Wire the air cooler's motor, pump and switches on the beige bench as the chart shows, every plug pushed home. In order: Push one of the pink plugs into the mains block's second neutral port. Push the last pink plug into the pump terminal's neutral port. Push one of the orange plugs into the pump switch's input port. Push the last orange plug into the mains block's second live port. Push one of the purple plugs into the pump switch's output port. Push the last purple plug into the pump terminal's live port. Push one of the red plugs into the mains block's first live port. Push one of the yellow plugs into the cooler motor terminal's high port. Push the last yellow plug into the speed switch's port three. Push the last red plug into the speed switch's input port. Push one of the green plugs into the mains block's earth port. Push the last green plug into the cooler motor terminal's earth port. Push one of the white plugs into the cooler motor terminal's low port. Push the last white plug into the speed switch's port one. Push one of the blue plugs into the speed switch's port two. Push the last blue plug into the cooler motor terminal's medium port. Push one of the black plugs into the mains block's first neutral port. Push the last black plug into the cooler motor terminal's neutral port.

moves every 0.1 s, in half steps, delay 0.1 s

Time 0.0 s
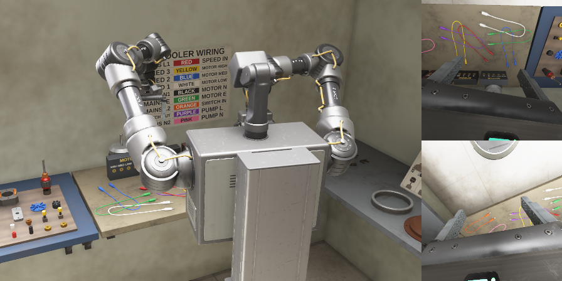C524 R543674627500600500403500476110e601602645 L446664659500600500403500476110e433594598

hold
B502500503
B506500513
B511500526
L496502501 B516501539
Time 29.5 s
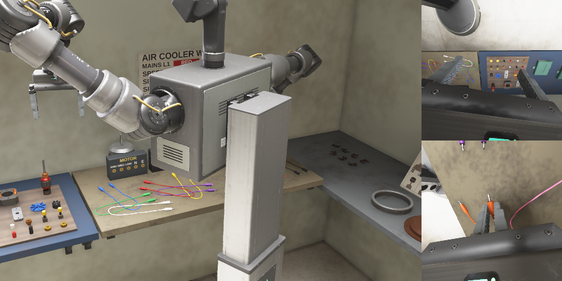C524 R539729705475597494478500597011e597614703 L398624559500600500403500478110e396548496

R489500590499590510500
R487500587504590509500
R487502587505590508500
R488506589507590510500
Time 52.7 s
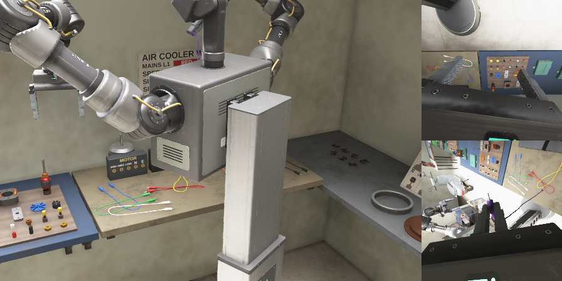C524 R484591705442569457539570559011e576572707 L398624559500600500403500478110e396548496

hold
hold
hold
hold
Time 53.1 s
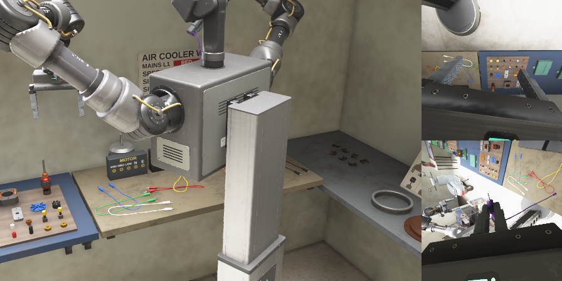C524 R484591705442569457539570559011e576572707 L398624559500600500403500478110e396548496

hold
hold
hold
hold
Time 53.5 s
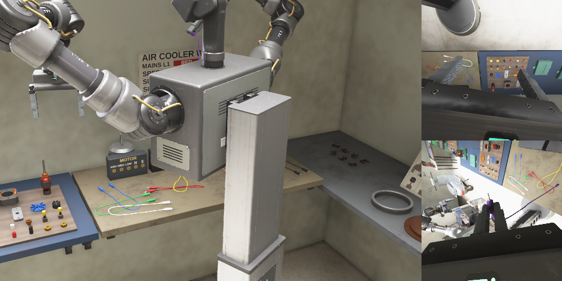C524 R484591705442569457539570559011e576572707 L398624559500600500403500478110e396548496

hold
hold
hold
hold
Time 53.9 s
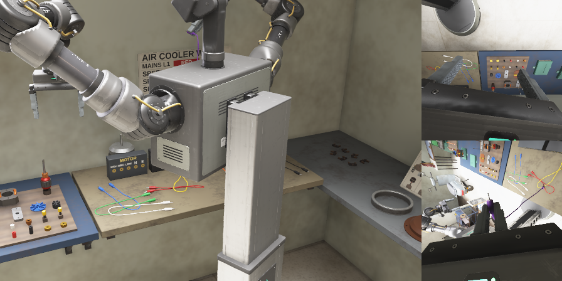C524 R484591705442569457539570559011e576572707 L398624559500600500403500478110e396548496

hold
hold
hold
hold
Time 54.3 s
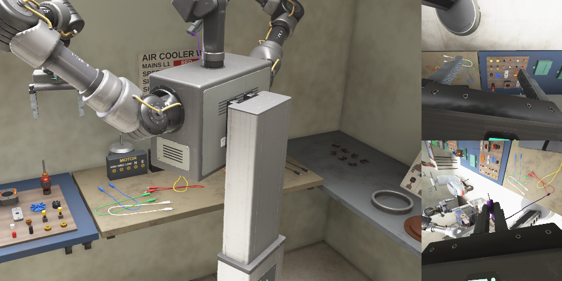C524 R484591705442569457539570559011e576572707 L398624559500600500403500478110e396548496

hold
hold
hold
hold
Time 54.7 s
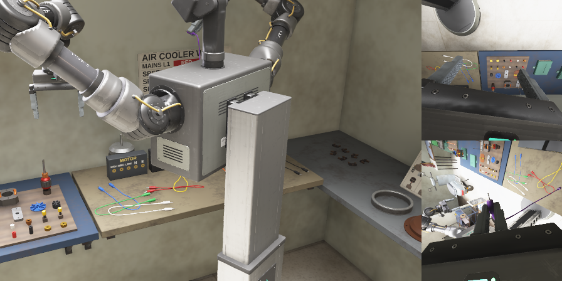C524 R484591705442569457539570559011e576572707 L398624559500600500403500478110e396548496

hold
hold
hold
hold
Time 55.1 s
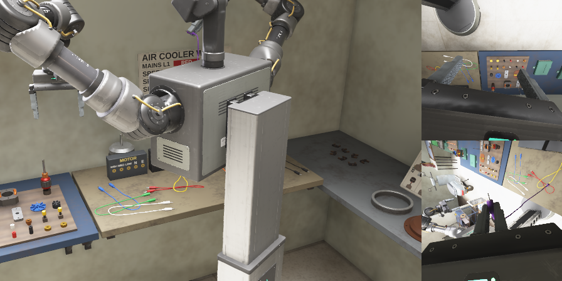C524 R484591705442569457539570559011e576572707 L398624559500600500403500478110e396548496

hold
hold
hold
hold
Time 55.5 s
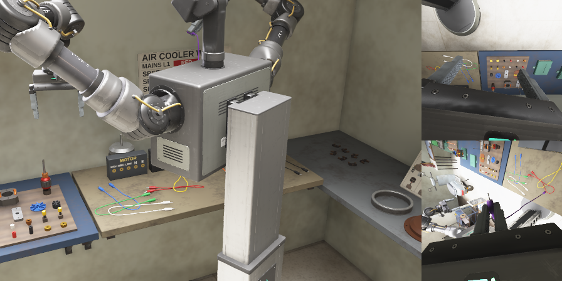C524 R484591705442569457539570559011e576572707 L398624559500600500403500478110e396548496

hold
hold
hold
hold
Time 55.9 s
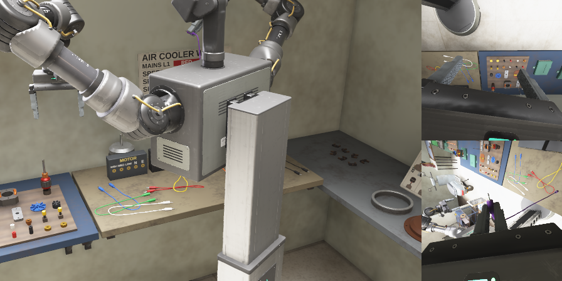C524 R484591705442569457539570559011e576572707 L398624559500600500403500478110e396548496

hold
hold
hold
hold
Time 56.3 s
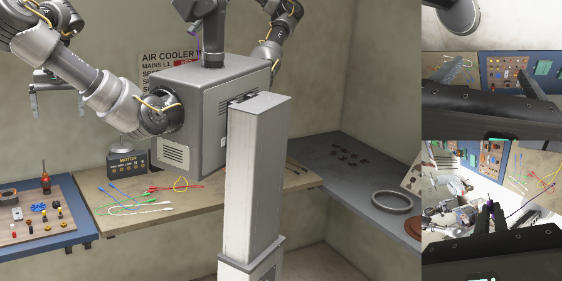C524 R484591705442569457539570559011e576572707 L398624559500600500403500478110e396548496

hold
hold
hold
hold
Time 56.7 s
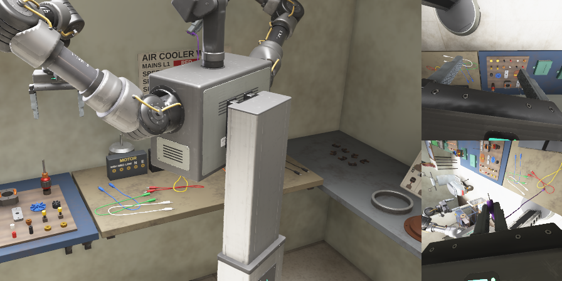C524 R484591705442569457539570559011e576572707 L398624559500600500403500478110e396548496

hold
hold
hold
hold
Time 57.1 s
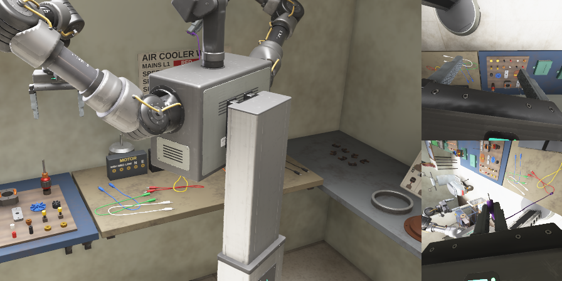C524 R484591705442569457539570559011e576572707 L398624559500600500403500478110e396548496

hold
hold
hold
hold
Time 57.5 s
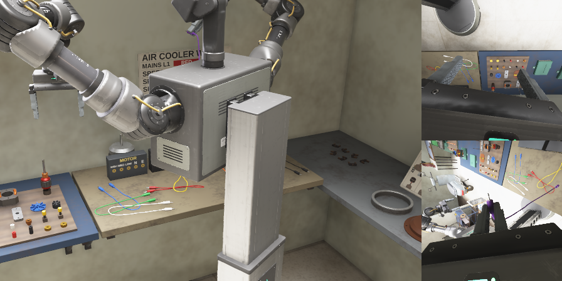C524 R484591705442569457539570559011e576572707 L398624559500600500403500478110e396548496

hold
hold
hold
hold
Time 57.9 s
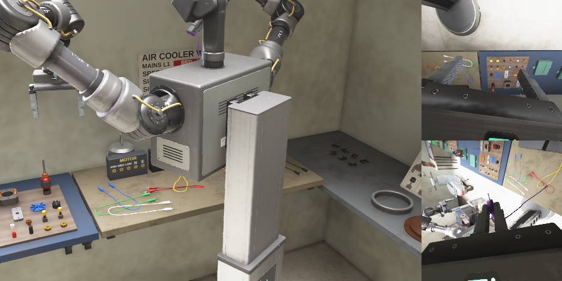C524 R484591705442569457539570559011e576572707 L398624559500600500403500478110e396548496

hold
hold
hold
hold
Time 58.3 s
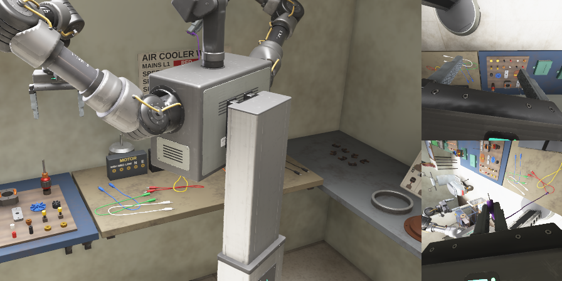C524 R484591705442569457539570559011e576572707 L398624559500600500403500478110e396548496

hold
hold
hold
hold
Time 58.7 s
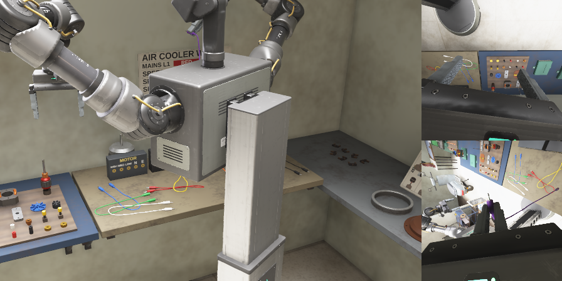C524 R484591705442569457539570559011e576572707 L398624559500600500403500478110e396548496

hold
hold
hold
hold
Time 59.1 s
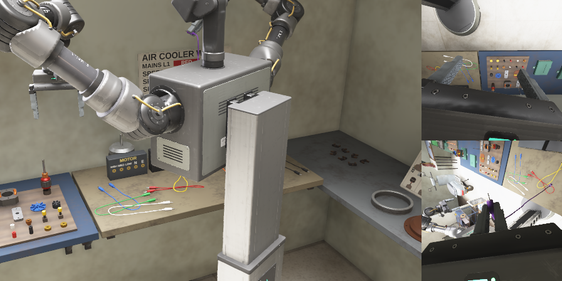C524 R484591705442569457539570559011e576572707 L398624559500600500403500478110e396548496

hold
hold
hold
hold
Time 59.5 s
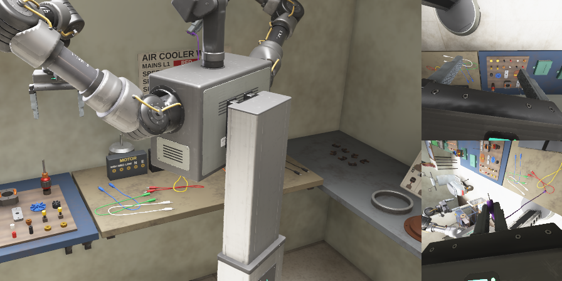C524 R484591705442569457539570559011e576572707 L398624559500600500403500478110e396548496

hold
hold
hold
hold
